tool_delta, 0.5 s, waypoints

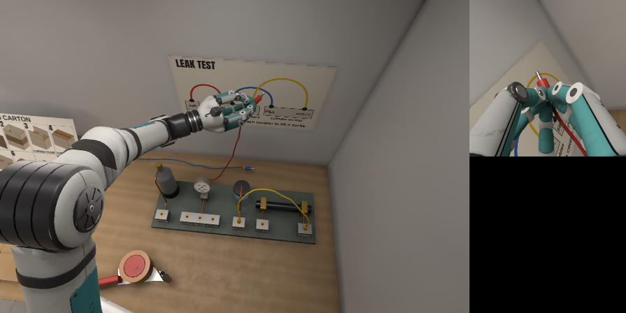R 42 572 531, 92 0 38, 0 100 0, 7, tips 0 -10 146, 9 -3 145, 9 8 146, -9 9 147, -9 -3 145. Base. Camera 1069, 0 85 53, 100 0 0

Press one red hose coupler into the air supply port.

R482464467502500500493t500506496i490503494m490491492r510491493l510503494 B500500500
